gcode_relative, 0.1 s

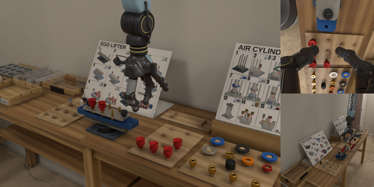R 599 -165 944, 5 0 -100, 100 -3 5, 37, tips 0 -31 176, 30 123 158, 0 29 178, -30 124 157. Base. Camera -279 -722 1381, 79 50 -36, 53 -85 -1

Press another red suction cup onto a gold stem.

G91 G1 X0.9 Y-18.9 Z-1.2 A0.0 B0.0 C3.0 S38.9
